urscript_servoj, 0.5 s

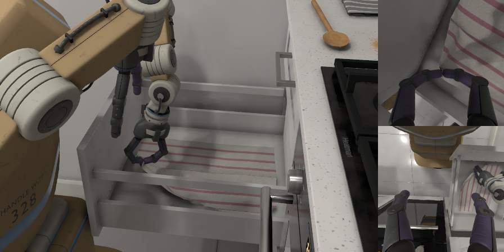R joints 164 -17 -114 46 56 116 -151, 327 44 834, -12 0 -99, 0 100 0, 126, tips 0 -74 146, 0 74 147. L joints -30 138 55 139 -61 30 34, 280 264 526, -29 -4 -96, 81 52 -27, 0, tips 0 11 130, 0 -5 129. Torso joints 59. Camera 543 -623 1245, -13 83 -55, 99 15 0
servoj([2.8538, -0.3025, -1.9875, 0.8116, 0.9823, 2.0246, -2.6388]) # right
rq_move(0) # right
set_thumb([0.000, -0.074, 0.146]) # right
set_index([0.000, 0.074, 0.147]) # right
servoj([-0.5222, 2.4144, 0.9513, 2.4209, -1.0625, 0.5230, 0.5900]) # left
rq_move(255) # left
set_thumb([0.000, 0.011, 0.130]) # left
set_index([0.000, -0.005, 0.129]) # left
set_torso([0.059])

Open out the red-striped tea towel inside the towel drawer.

servoj([2.8549, -0.3026, -1.9867, 0.8108, 0.9799, 2.0247, -2.6405]) # right
servoj([-0.6929, 2.4882, 0.9916, 2.4095, -1.0055, 0.4518, 0.3949]) # left
set_thumb([0.000, 0.005, 0.127]) # left
set_index([0.000, 0.002, 0.126]) # left
